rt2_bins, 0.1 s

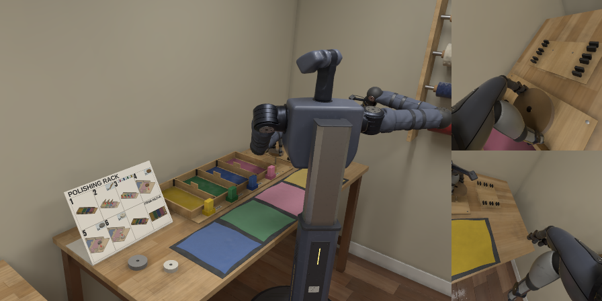R 420 -321 358, 0 0 -100, 100 0 0, 96, tips 15 -12 123, 21 106 124, 4 106 125, -13 107 122, -28 104 102. L 673 45 105, 1 -1 -100, -94 -33 0, 85, tips 16 3 125, 23 -98 127, 6 -95 126, -10 -43 56, -22 -42 50. Base. Camera -1539 505 1009, 92 -7 -38, -6 -100 4

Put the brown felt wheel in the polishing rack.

0 128 128 128 128 128 128 0 128 128 128 128 128 128 128 128 128 128 128 128 128 128 128 128 128 127 128 128 128 70 128 128 128 128 128 128 128 128 128 128 128 128 128 128 128 128 128 128
